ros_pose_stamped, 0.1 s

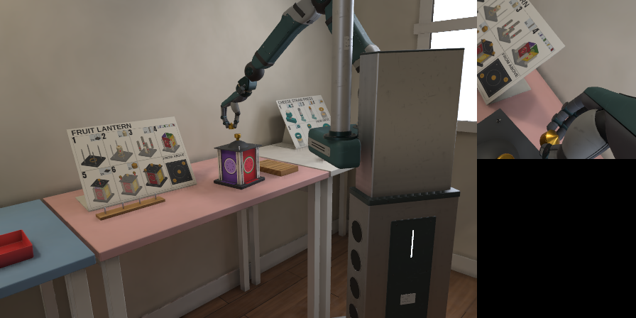R 450 411 227, 1 -1 -100, 69 72 0, 17, tips 15 29 124, 21 62 125, 4 61 125. Base. Camera -980 588 437, 96 -14 -24, -15 -99 -4
pose: {position: {x: 0.4500, y: 0.4109, z: 0.2271}, orientation: {x: 0.372, y: 0.928, z: -0.004, w: 0.007}}
gripper: {position: 0.0171}
thumb: {thumb_x: 0.0151, thumb_y: 0.0291, thumb_z: 0.1237}
index: {index_x: 0.0212, index_y: 0.0617, index_z: 0.1252}
middle: {middle_x: 0.0037, middle_y: 0.0608, middle_z: 0.1255}
base: {forward: 0.0000, left: 0.0000, turn_left: 0.000}

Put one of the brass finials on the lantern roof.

pose: {position: {x: 0.4493, y: 0.4113, z: 0.2279}, orientation: {x: 0.372, y: 0.928, z: -0.004, w: 0.007}}
gripper: {position: 0.0024}
thumb: {thumb_x: 0.0156, thumb_y: 0.0360, thumb_z: 0.1219}
index: {index_x: 0.0204, index_y: 0.0584, index_z: 0.1241}
middle: {middle_x: 0.0040, middle_y: 0.0585, middle_z: 0.1246}
base: {forward: 0.0018, left: 0.0000, turn_left: -0.016}
